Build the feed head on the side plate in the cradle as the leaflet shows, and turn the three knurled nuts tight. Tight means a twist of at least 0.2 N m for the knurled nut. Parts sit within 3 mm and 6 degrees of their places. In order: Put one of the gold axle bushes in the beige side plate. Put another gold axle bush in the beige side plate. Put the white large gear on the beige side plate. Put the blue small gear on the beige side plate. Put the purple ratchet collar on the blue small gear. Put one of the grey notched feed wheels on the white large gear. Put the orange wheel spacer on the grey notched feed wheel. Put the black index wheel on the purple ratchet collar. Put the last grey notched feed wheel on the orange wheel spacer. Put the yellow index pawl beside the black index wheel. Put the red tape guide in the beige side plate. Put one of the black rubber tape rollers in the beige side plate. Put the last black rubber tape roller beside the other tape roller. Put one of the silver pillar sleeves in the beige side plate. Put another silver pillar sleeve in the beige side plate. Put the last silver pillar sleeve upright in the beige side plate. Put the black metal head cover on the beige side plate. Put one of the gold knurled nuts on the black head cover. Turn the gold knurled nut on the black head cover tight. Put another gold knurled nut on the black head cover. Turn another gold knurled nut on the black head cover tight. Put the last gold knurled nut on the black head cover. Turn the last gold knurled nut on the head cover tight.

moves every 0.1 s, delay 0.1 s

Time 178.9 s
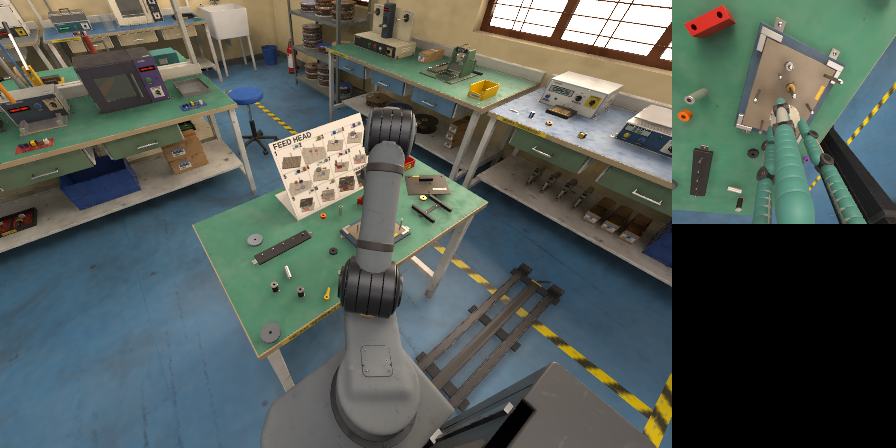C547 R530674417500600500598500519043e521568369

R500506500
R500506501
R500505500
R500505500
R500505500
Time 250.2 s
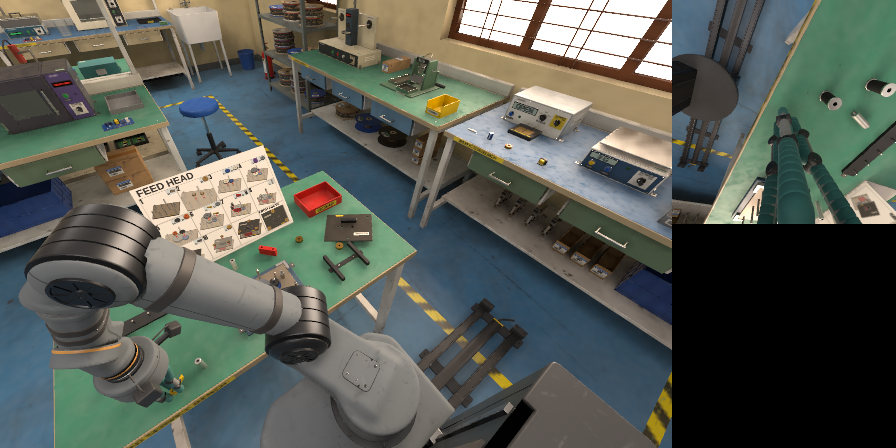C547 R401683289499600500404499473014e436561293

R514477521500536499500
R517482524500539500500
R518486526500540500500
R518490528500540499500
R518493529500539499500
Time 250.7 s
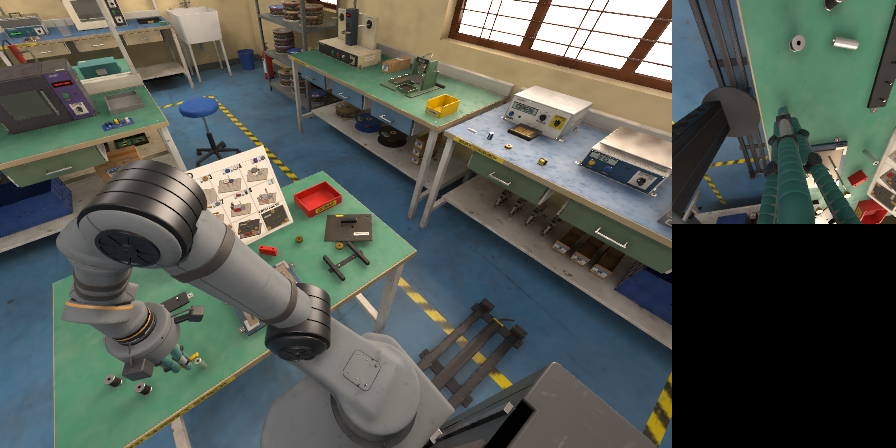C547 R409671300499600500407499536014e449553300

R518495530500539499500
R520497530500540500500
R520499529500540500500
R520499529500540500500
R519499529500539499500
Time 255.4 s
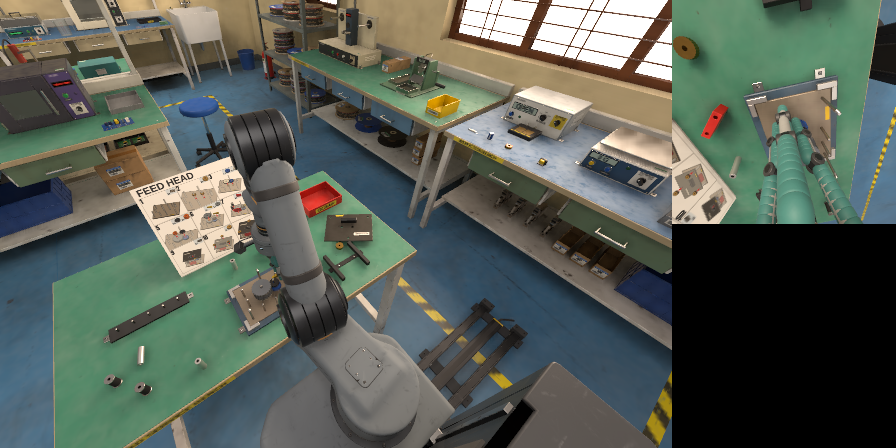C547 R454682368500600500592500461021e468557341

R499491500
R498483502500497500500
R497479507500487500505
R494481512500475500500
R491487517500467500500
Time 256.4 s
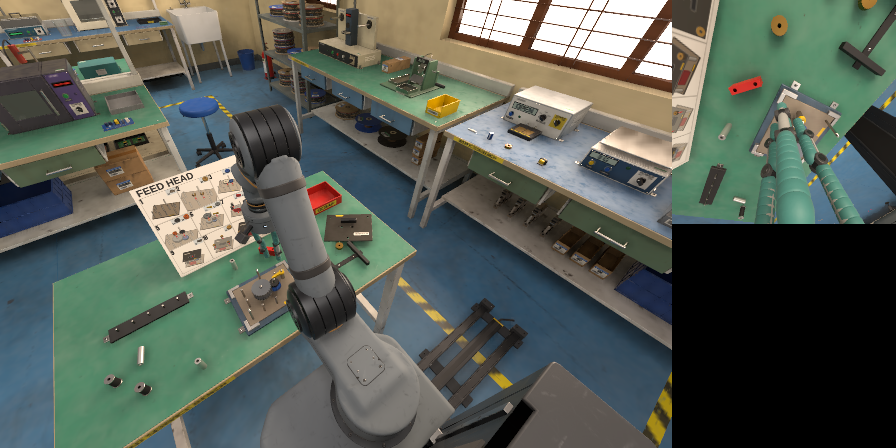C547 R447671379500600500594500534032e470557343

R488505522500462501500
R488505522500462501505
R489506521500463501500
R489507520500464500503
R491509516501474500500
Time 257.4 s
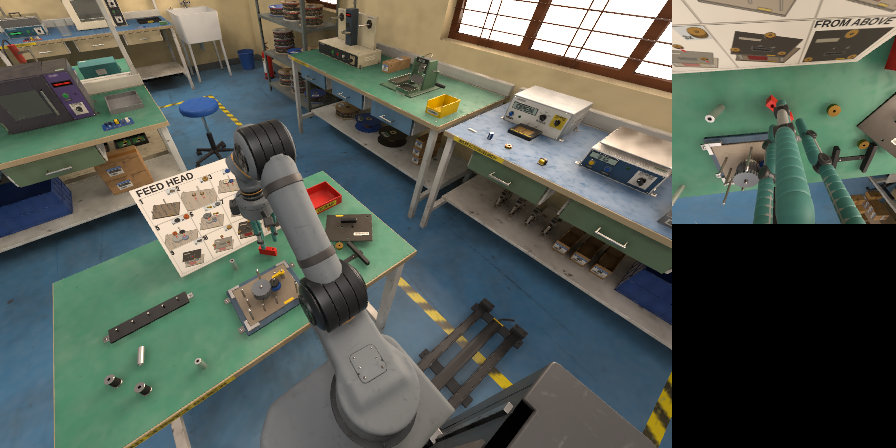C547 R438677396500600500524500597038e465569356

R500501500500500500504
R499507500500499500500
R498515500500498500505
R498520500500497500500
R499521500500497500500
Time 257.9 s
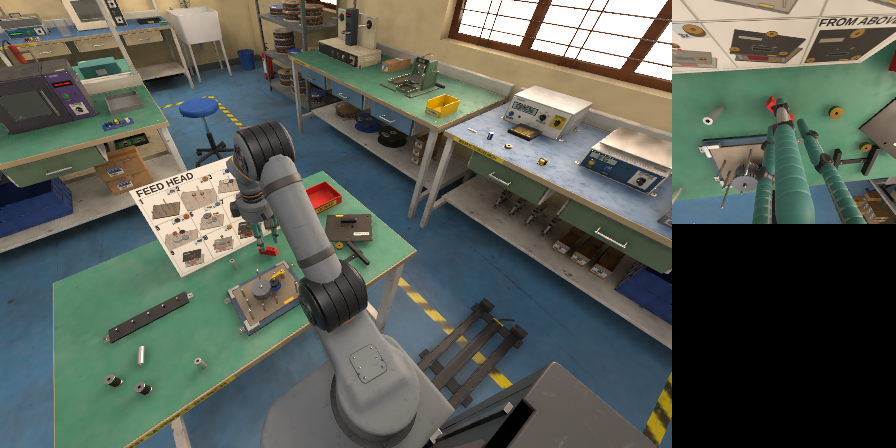C547 R437680397500600500523500597044e464571358

R500517500
R500512500
hold
hold
R500500500
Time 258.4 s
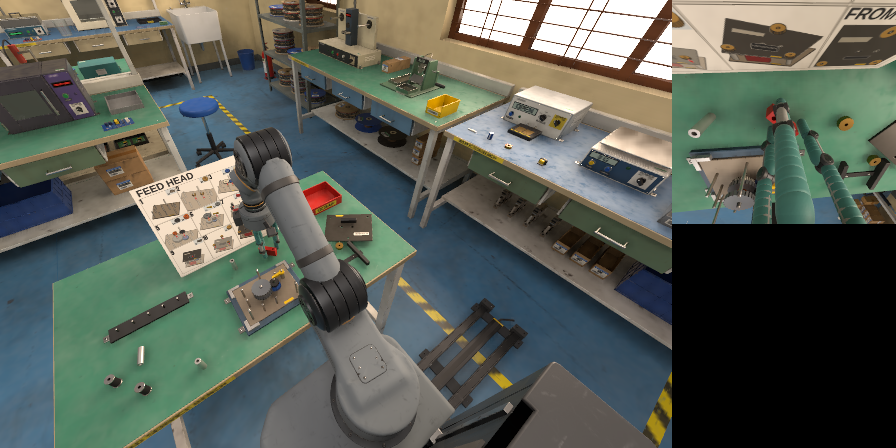C547 R437688396500600500520500598044e462575360

R500500500500500500471
hold
hold
hold
hold
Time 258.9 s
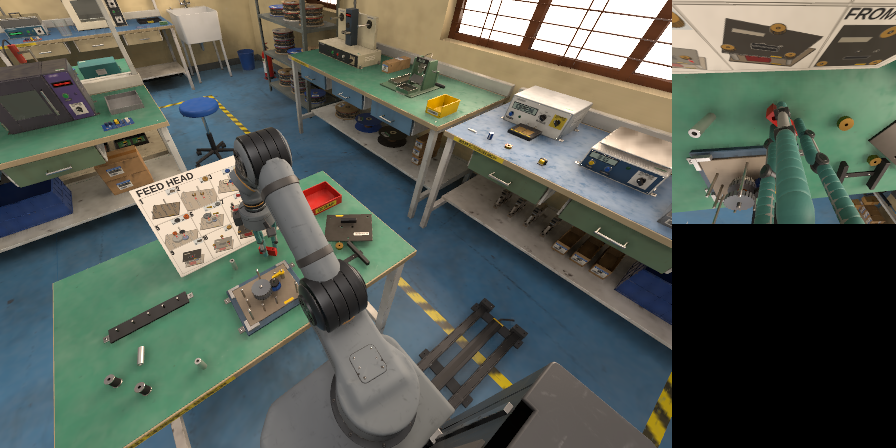C547 R437688396500600500521500598028e462575360

hold
hold
hold
hold
hold
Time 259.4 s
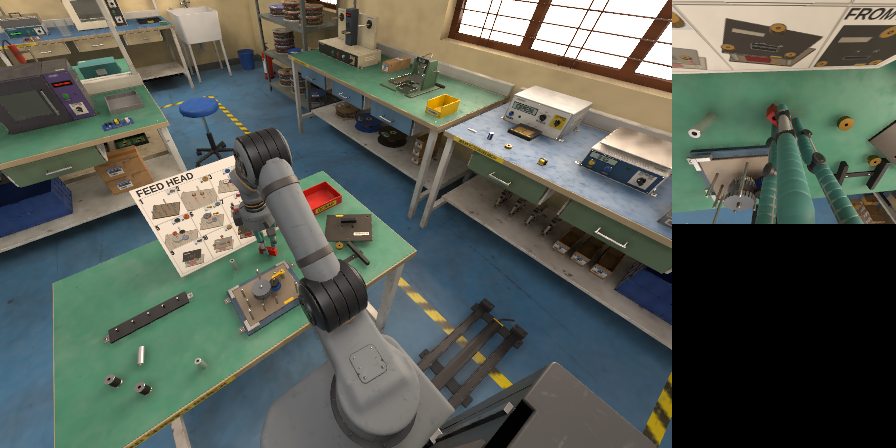C547 R437688396500600500520500598024e462575360

R500489500
R501478499500499500500
R502467494500496500500
R503461488499493500500
R504463478499488500500
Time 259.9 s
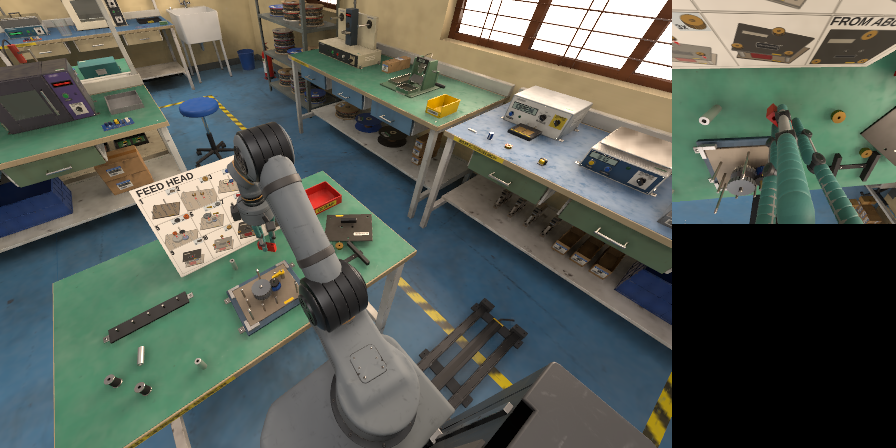C547 R438680396500600501518499598023e464570357

R506471470499484499500
R508481463500481499500
R508490459499481499500
R508498457499481499500
R508504457499481499500
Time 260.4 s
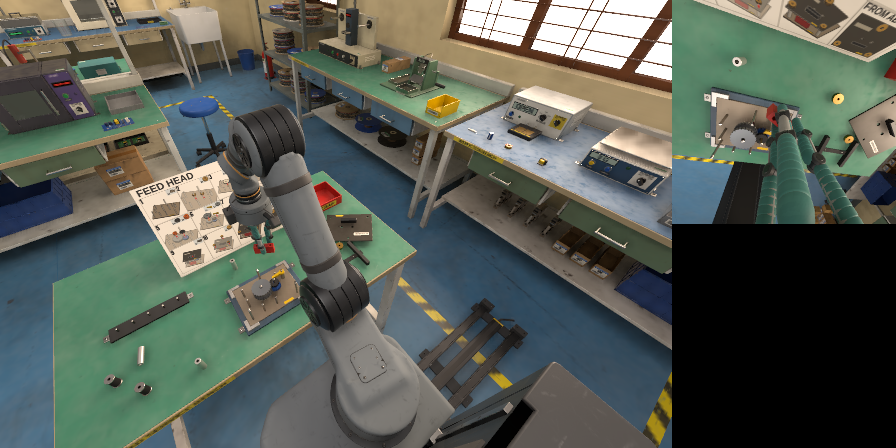C547 R440666382499600501492499600023e471557342

R508507457499481500500
R508508456499481500500
R508508457499482499500
R507508460499483499500
R506508467499486500500
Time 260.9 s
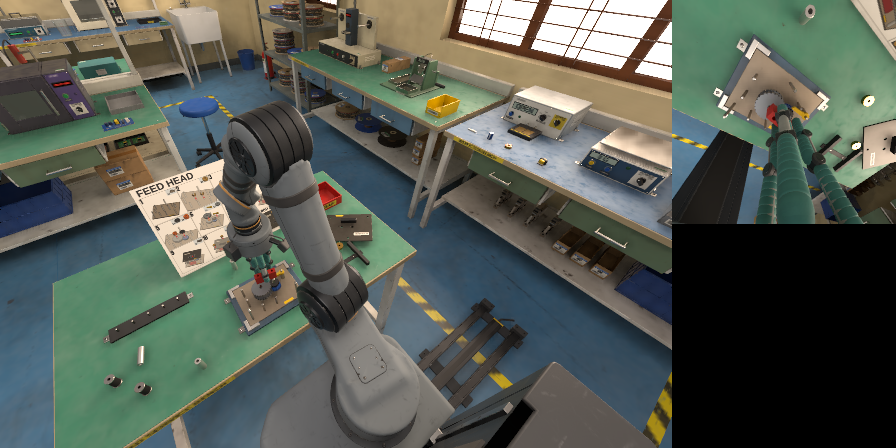C547 R445669356500600501455499589023e474551330

R505508476499490500500
R504507485499495500500
R502506493
R501504498
hold
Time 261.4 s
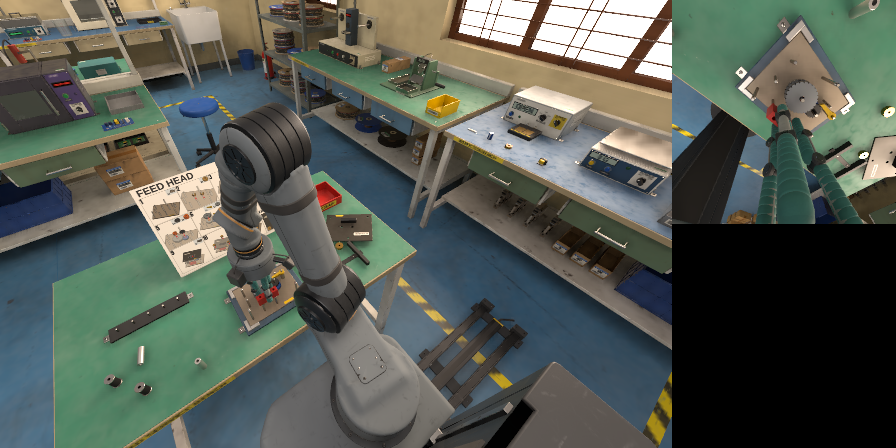C547 R448673344500600500441499581023e474550325

R500500500
hold
hold
R499501500
R499502499
R500503499
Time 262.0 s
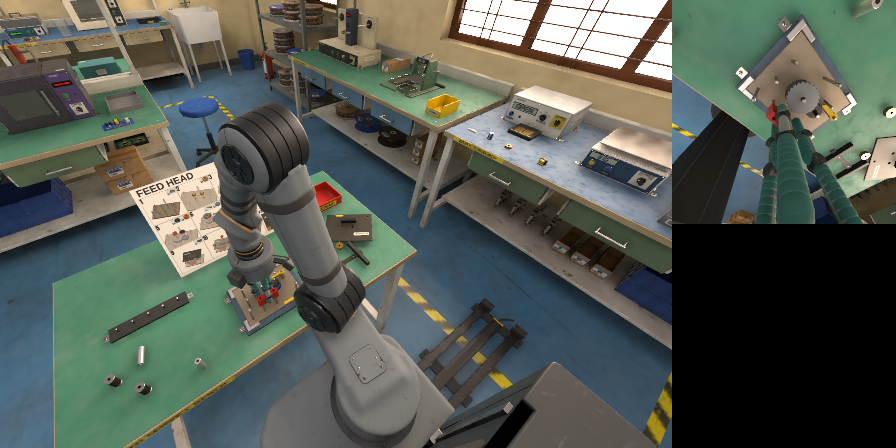C547 R447674344500600500441500581023e474550326

R501504499
R501505500
R500506500
R500506500
R500505500
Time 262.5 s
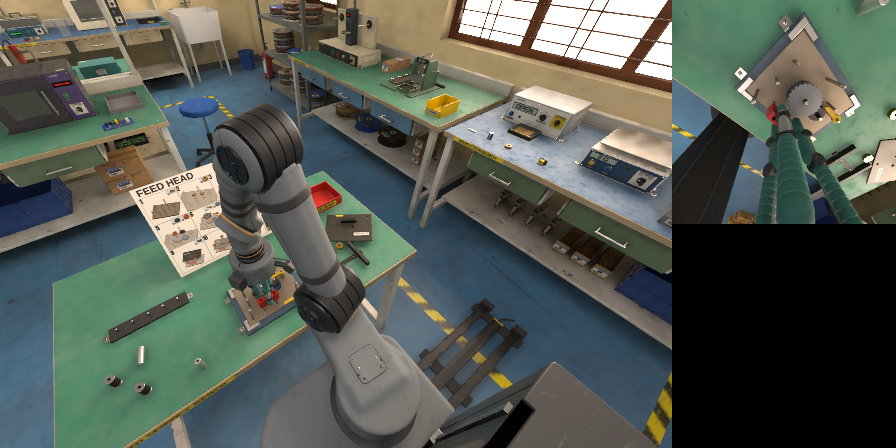C547 R448677344500600500441500581023e471551327

R500505500
R500505500
R500505500
R500505500
R500505500
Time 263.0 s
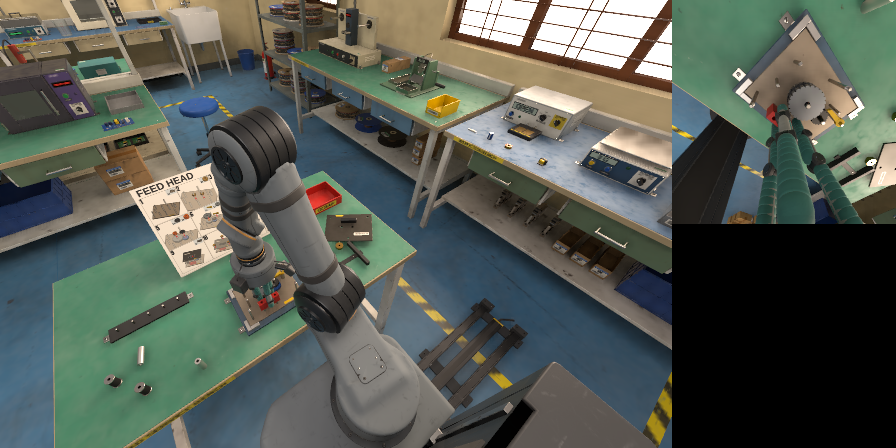C547 R448680344500600500441500581023e469552329

R500505500
R500505500
R501505499
R500505500
R500505500
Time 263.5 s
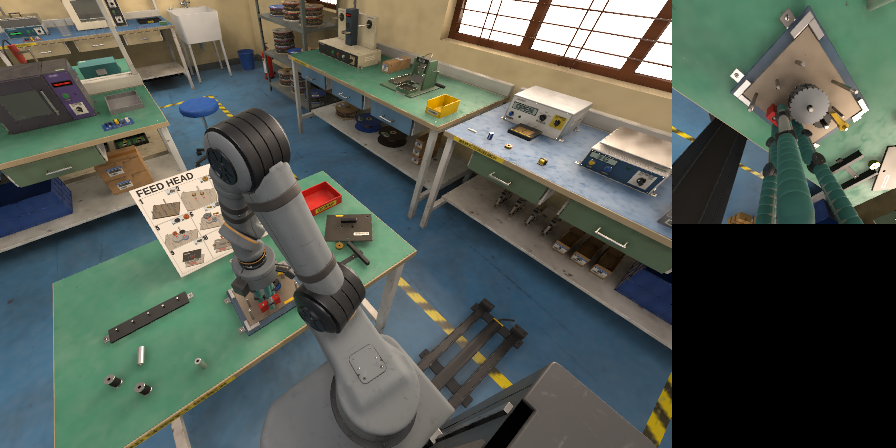C547 R448682344500600500441500581023e466554331

R500505500
R500504500
R500503500
hold
hold
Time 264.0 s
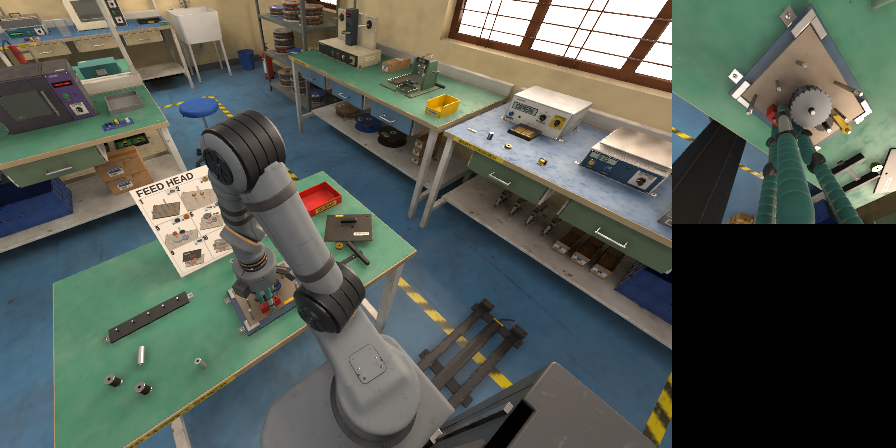C547 R448684344500600500441500581023e464555332

R500500500
hold
hold
hold
R500500500500500500515
R500500500500500500509
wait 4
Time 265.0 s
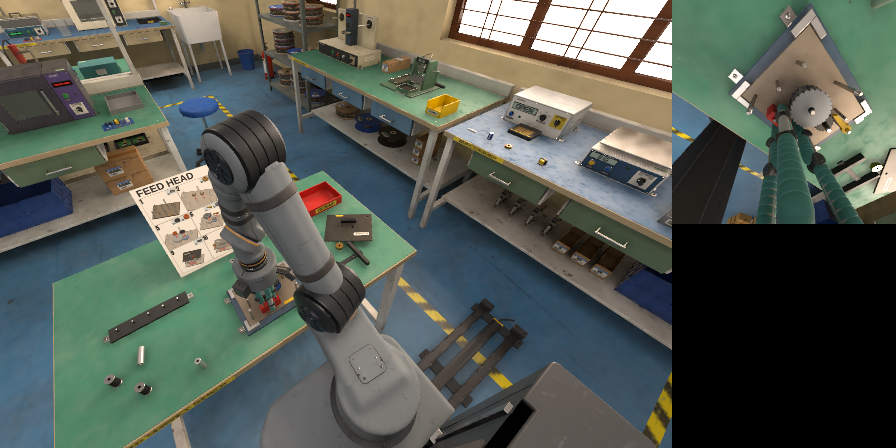C547 R448684344500600500441500581023e465555332

hold
hold
hold
R500493500
R500483500
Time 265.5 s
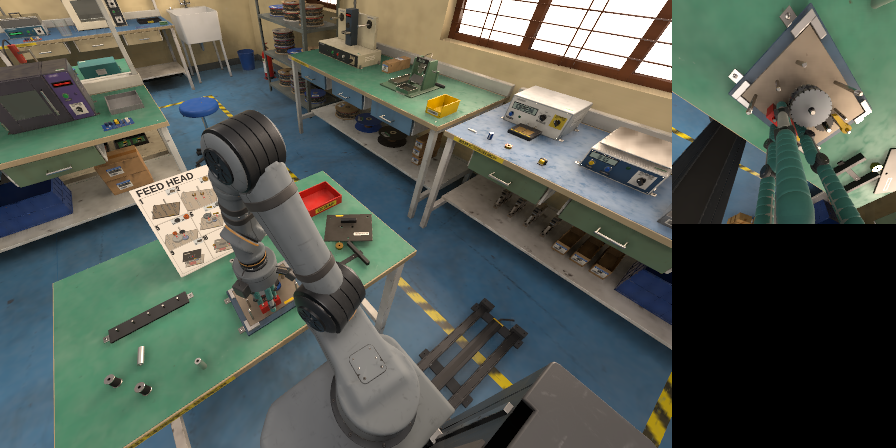C547 R448684344500600500441500581033e465555332

R497471498e528488486
R493462495500499500500e532487481
R482470486499498500500e514492480
R468488473499497499504e487499483
R457501466500497499500
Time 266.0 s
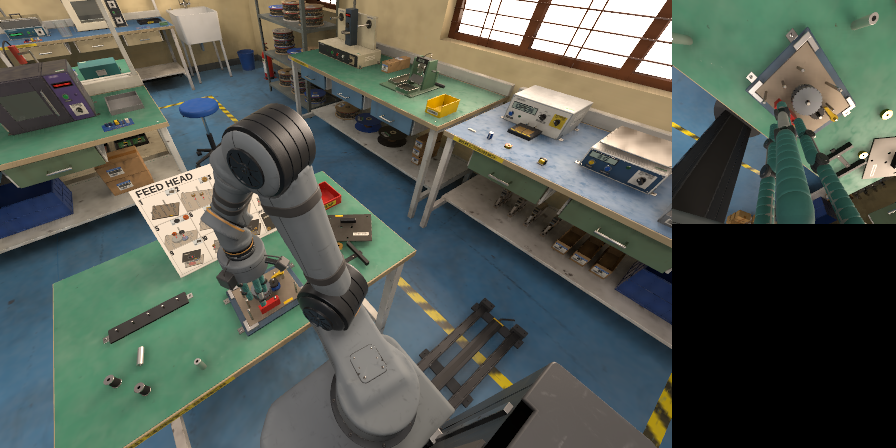C547 R442669340499600500440500580033e475549323

R456505466500497500500
R458504466499497500500
R459503465499497501500
R458503465500497501500
R459503466500497501500
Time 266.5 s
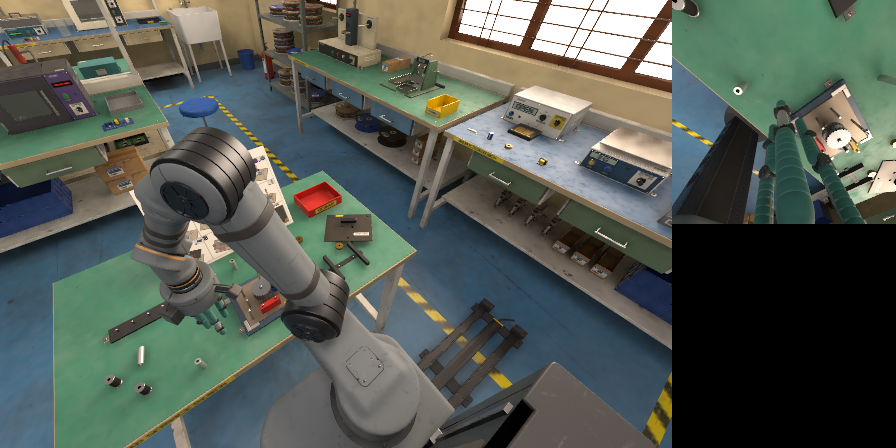C547 R419671321501600500435500576037e458552314

R458503466500496501500
R458504466
R458505467499497501500
R457504466499496501500
R460504468500497501500
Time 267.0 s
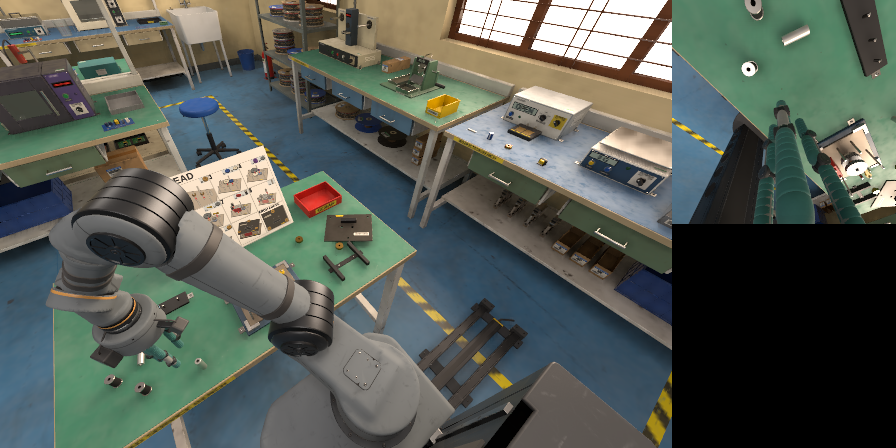C547 R396673302501600500431501572037e441559303

R463506470500497501500
R471507478
R480508486500499501500
R490505494
hold
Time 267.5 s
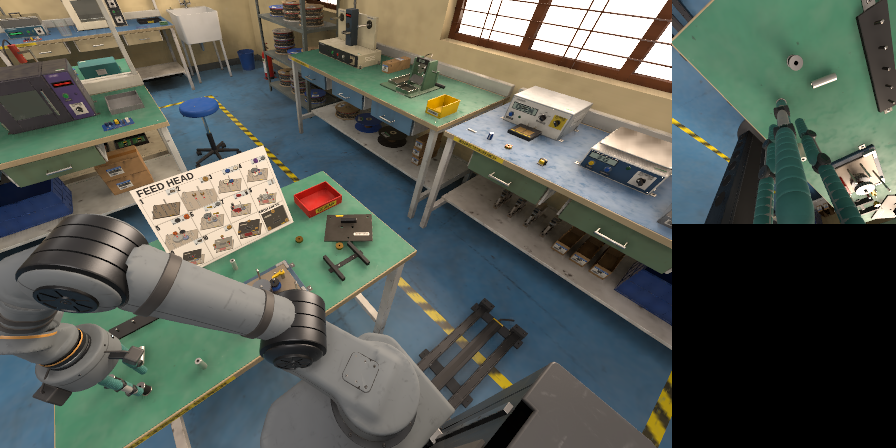C547 R381677290501600500428501570037e428567294

hold
hold
hold
R500507500
R500515500
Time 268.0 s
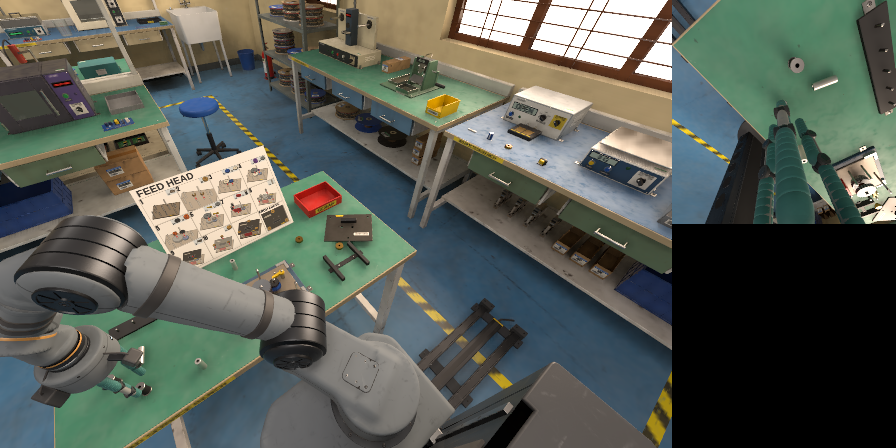C547 R381677290500600500428500570037e427567293

R500519500
R500518500
R501515500
R501510500
R500505500
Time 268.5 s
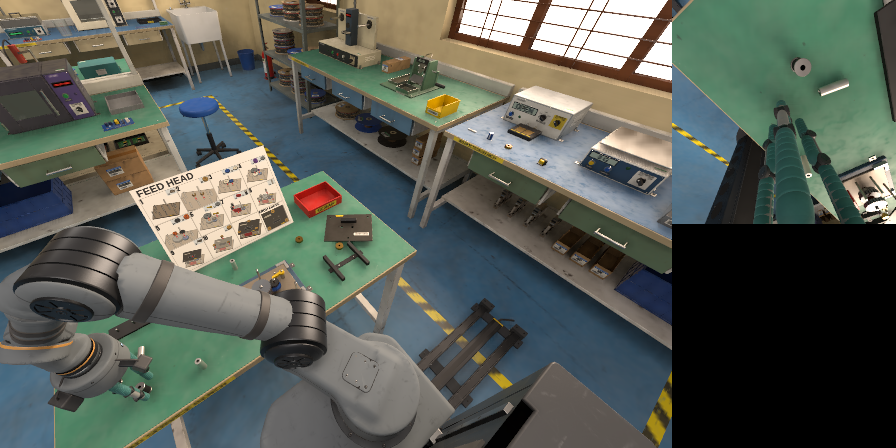C547 R381686290500600500428500570037e424571293

hold
R500500500
R500500500500500500474
hold
hold
hold
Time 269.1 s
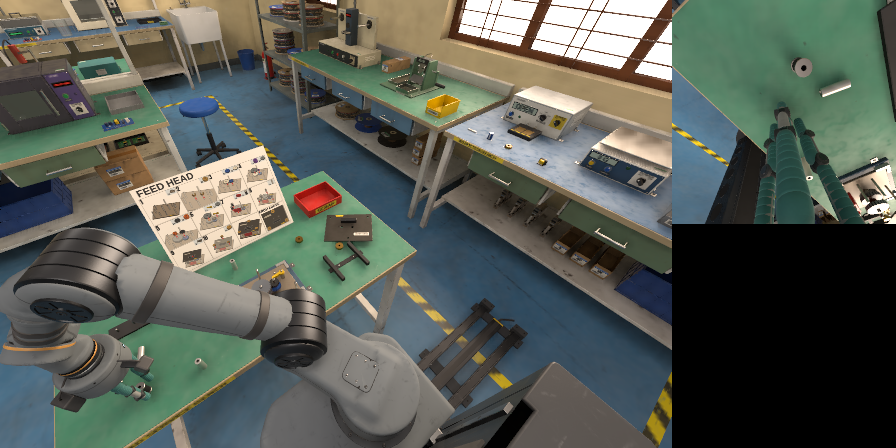C547 R381687290500600500428500570028e423572293

hold
hold
hold
hold
hold
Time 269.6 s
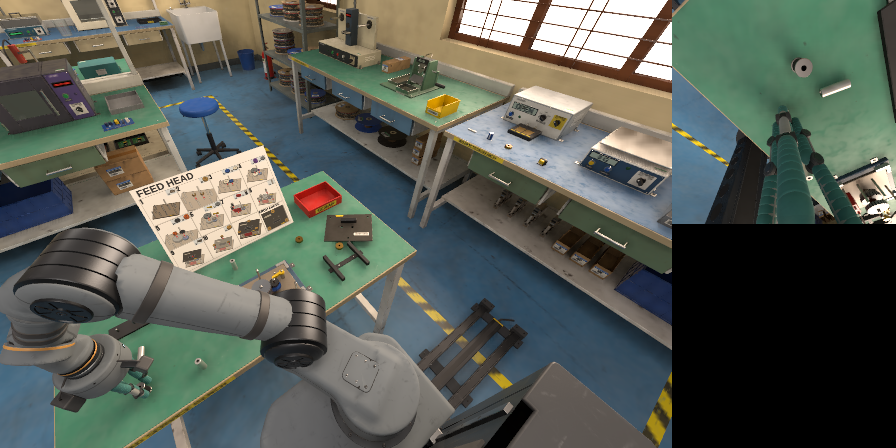C547 R381687290500600500428500570019e423572293

hold
R503491503500499500500
R507483507500498500500
R517479518500494500500
R527480529500490500500
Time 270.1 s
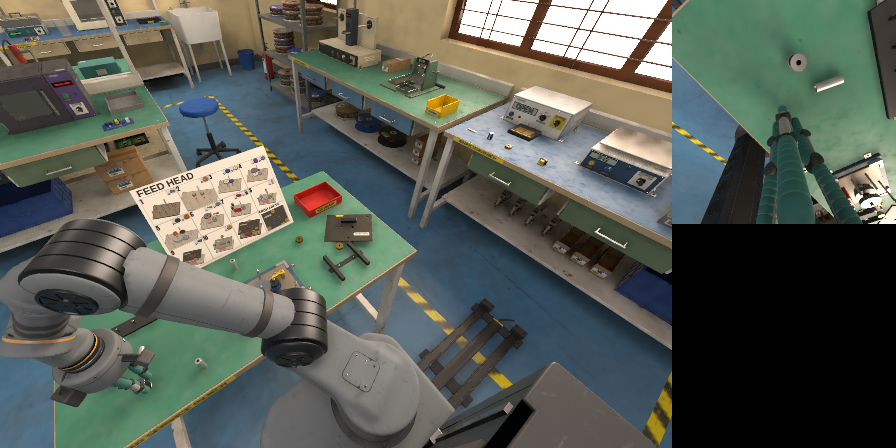C547 R383682292499600500427500568019e426569294

R534484535500488499500
R537488537500488499500
R538490537500487499500
R539491538500487499500
R539492538500487499500
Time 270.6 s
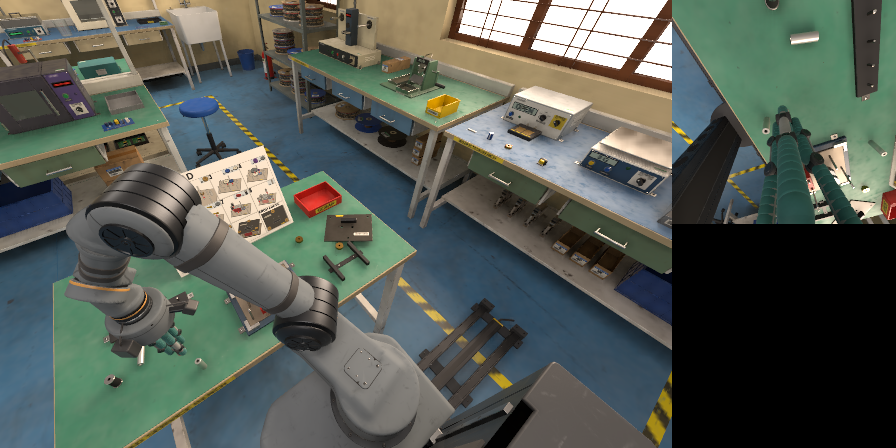C547 R402675311499600500413499549019e442559307

R538493538500487499500
R538493538500487499500
R538494538500487499500
R537495537500488499500
R534496534501489499500
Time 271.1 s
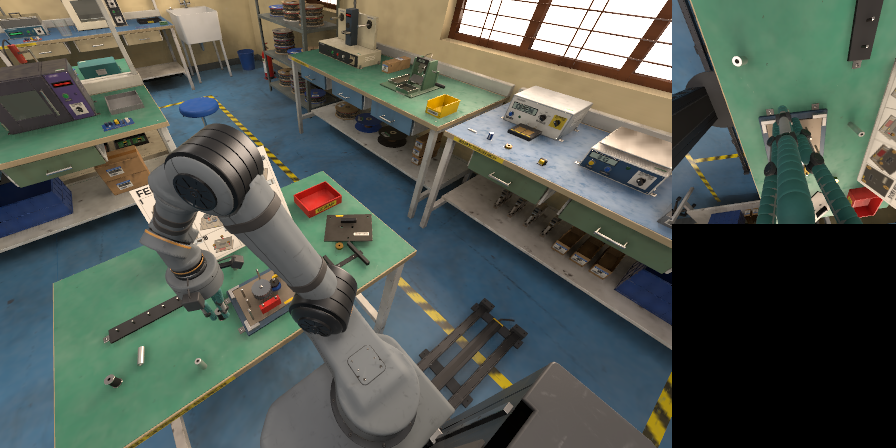C547 R422671332499600499404499527019e459554319

R526498527501492499500
R518500518501495499500
R510503510
R504504505500499500500
R501503502
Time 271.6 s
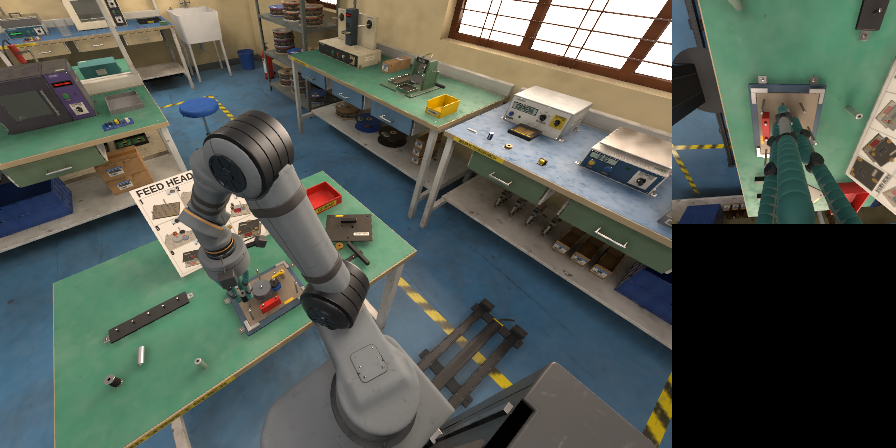C547 R433671343500600500401500516019e468553326

hold
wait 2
R500501500
R499503501
R499504501
R499505500
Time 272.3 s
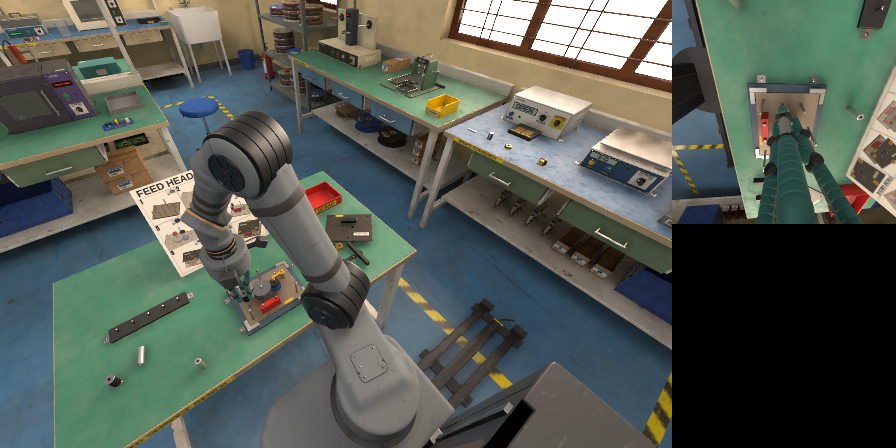C547 R433672343500600500401500516019e468553327

R500505500
R500505500
R500505500
R500506499
R500506499
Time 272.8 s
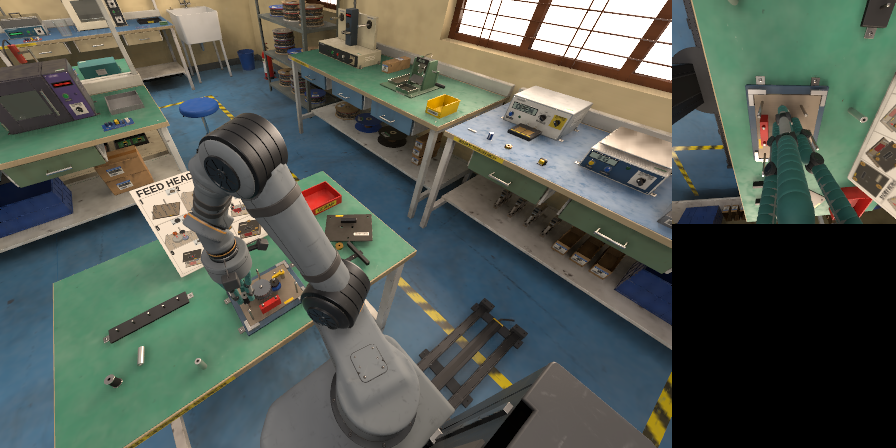C547 R433675343500600500401500516019e466554328

R500505500
R500505500
R500505500
R500505500
R500505500
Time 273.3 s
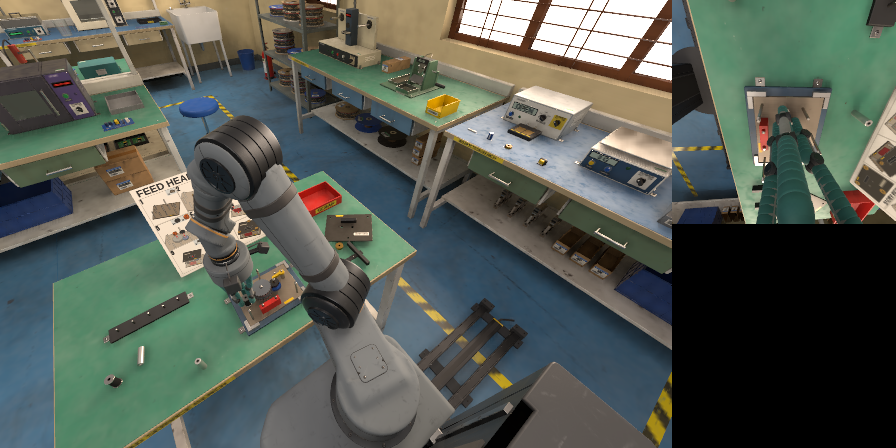C547 R433678343500600500401500516019e464556329

R500505501
R500505501
R500505500
R500505500
R500505500
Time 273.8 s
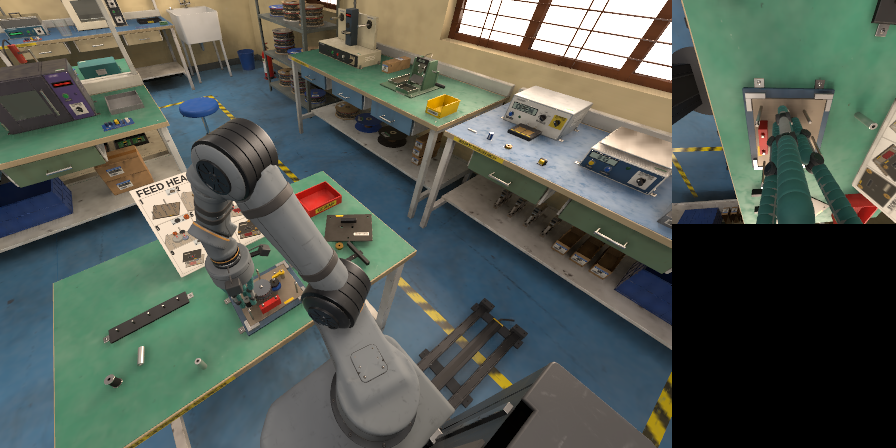C547 R433681343500600500401500516019e462557330

R500505500
R500505500
R500505500
R500503500
hold
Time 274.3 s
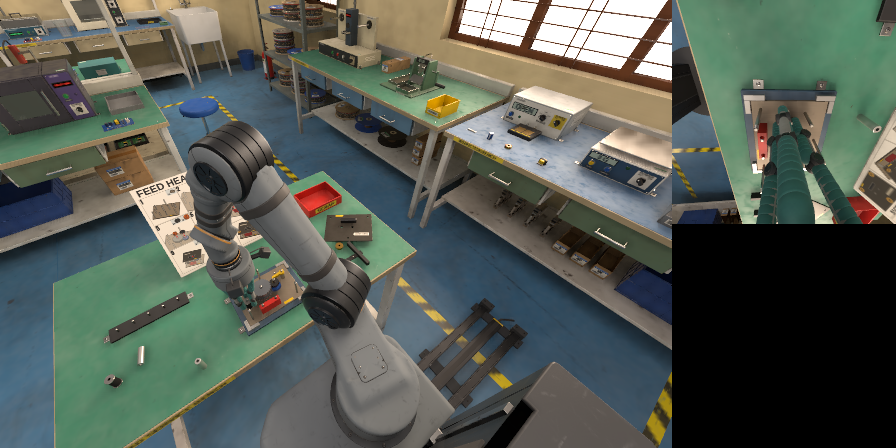C547 R433683343500600500401500516019e460558331

hold
R500500500
hold
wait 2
R500500500500500500515
R500500500500500500507
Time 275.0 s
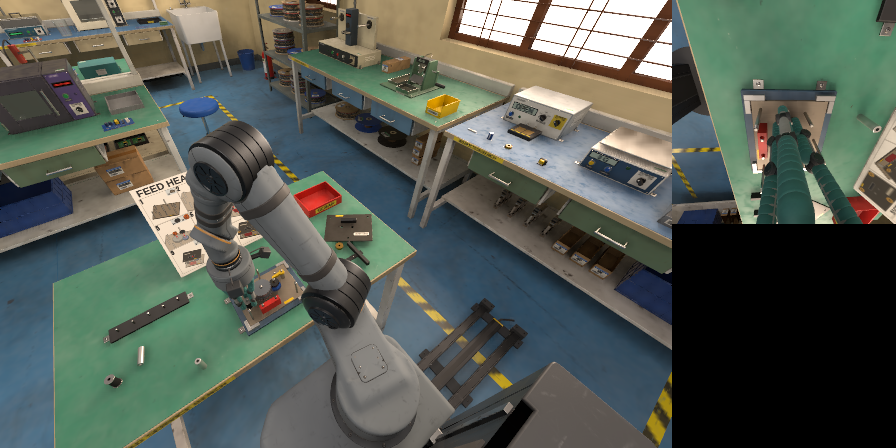C547 R433683343500600500401500516019e460558331

hold
hold
R499497500
R498490499
R494482496
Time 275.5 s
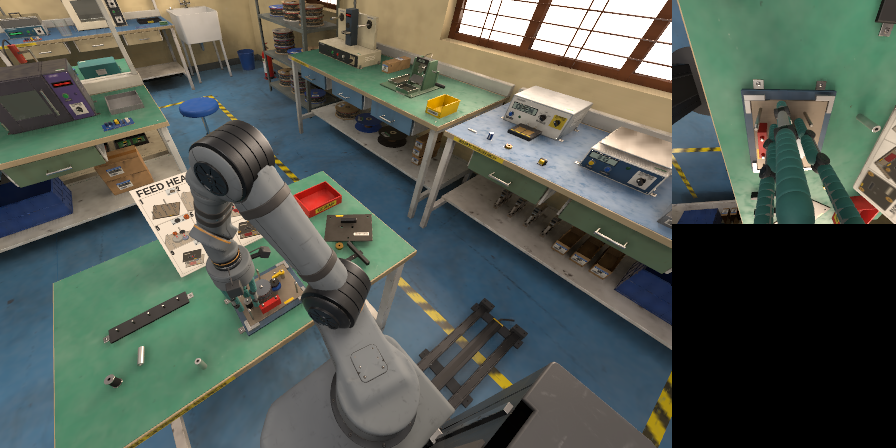C547 R433682343500600500401500516034e460558330

R483476488500502500500
R472476481500503500500
R463482475500504499500
R459490473500504499504
R457495472500504500500
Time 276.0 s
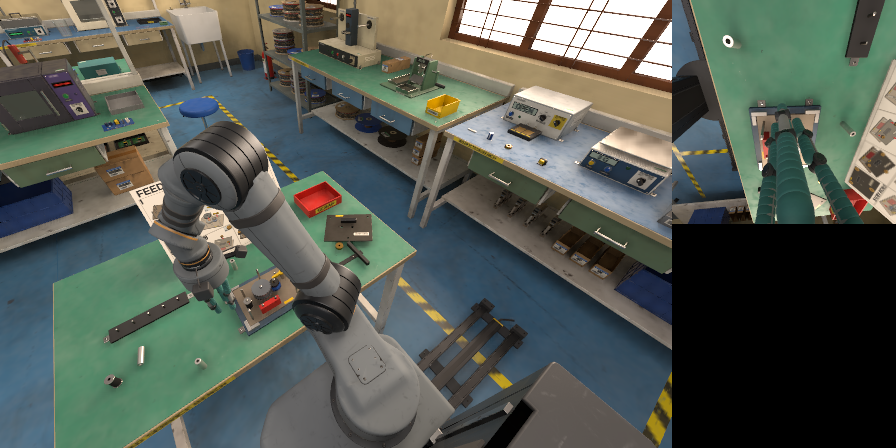C547 R420671334500600500402500521026e460555323

R457498471500505500505
R457500472500505500500
R456502472500504501500
R456503471500504501500
R456502471500504501503
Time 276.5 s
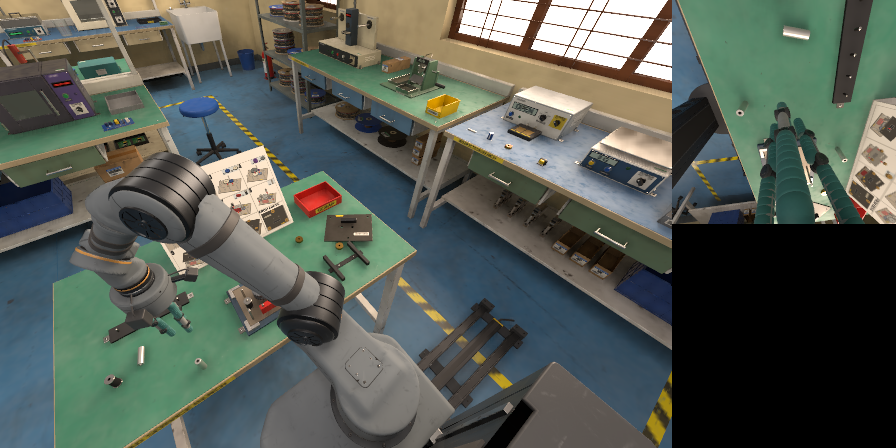C547 R396671319501600500404501529031e444560313

R457502471500504501500
R457502471500505501500
R457503471500505501500
R458505471500504501503
R460507473500504501500
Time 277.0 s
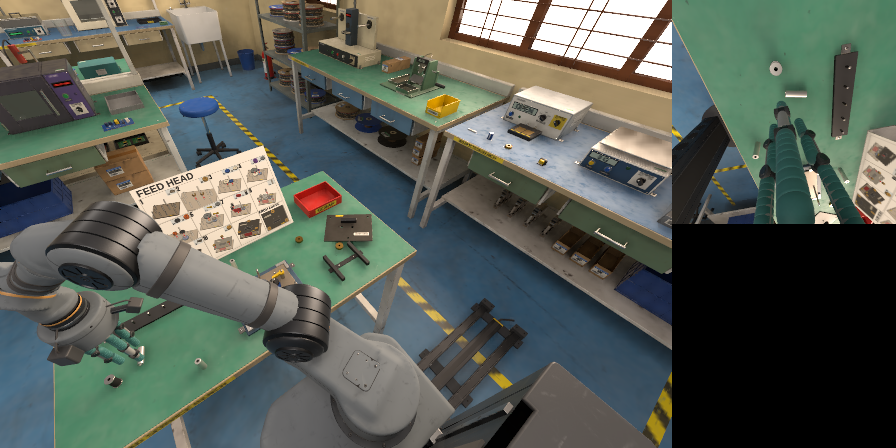C547 R373672303501600500407501537035e426570302

R467509478500503501500
R478511486500502501500
R488510493
R495505497
R499501500
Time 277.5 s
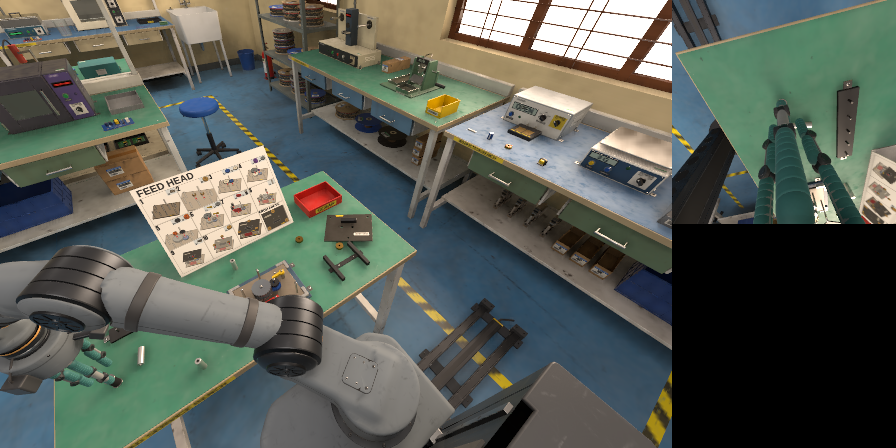C547 R360677294501600500409501541037e415582294

R500500500500500501500
hold
hold
R500507500
R500515500
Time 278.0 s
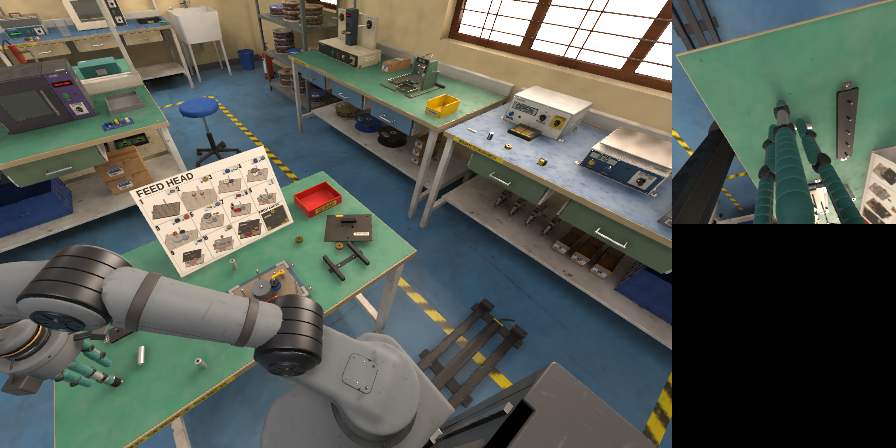C547 R360677294500600500409500541037e415581294

R501519500
R500518500
R500515499
R500511499
R500506500
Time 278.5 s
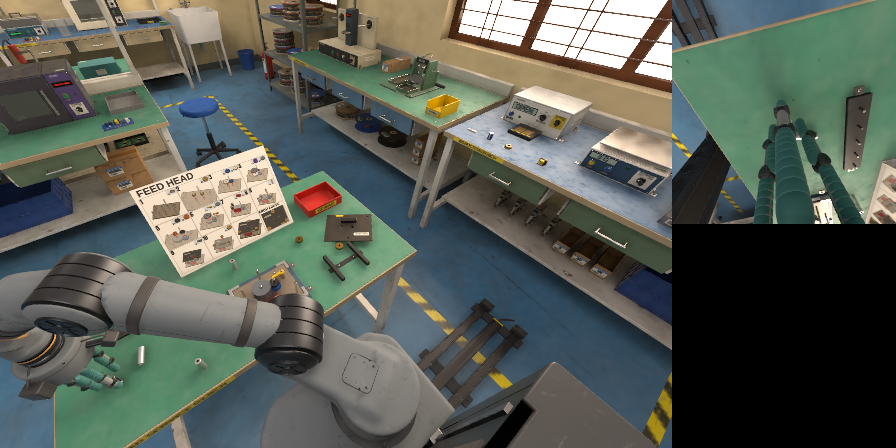C547 R360686294500600500409500541037e413586294

hold
hold
R500500500500500500473
R500500500
hold
hold
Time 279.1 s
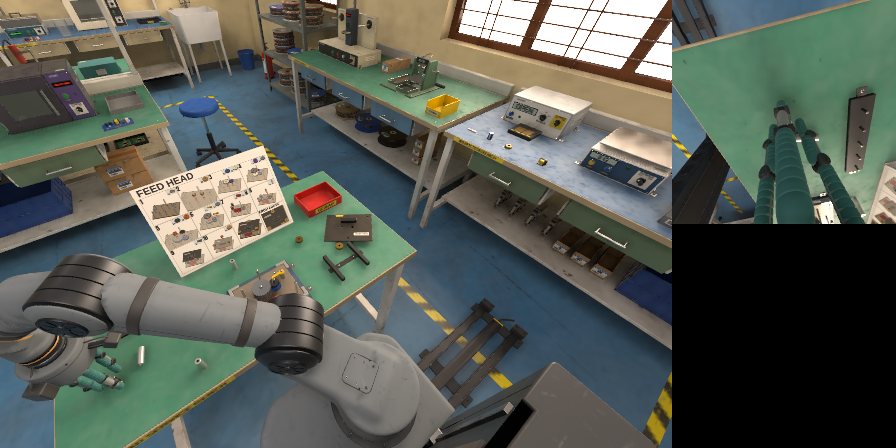C547 R360687294500600500409500541034e413586295

hold
hold
hold
hold
hold
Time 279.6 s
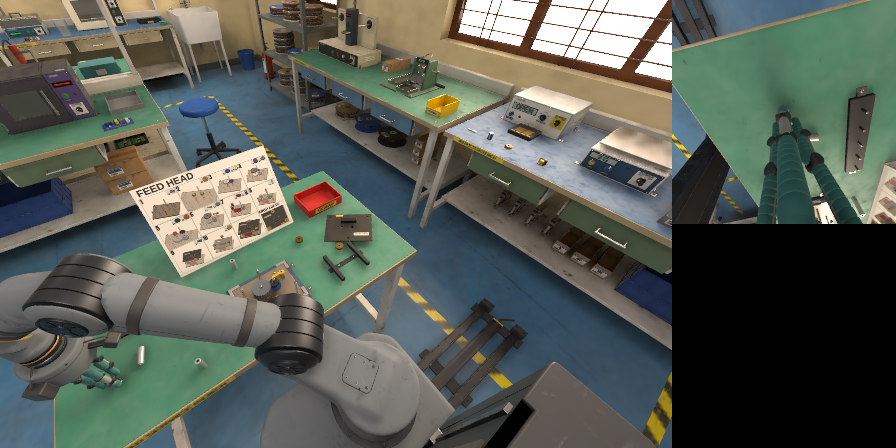C547 R360687294500600500409500541019e413586294

hold
R503491503
R507482507
R519479516
R531481526
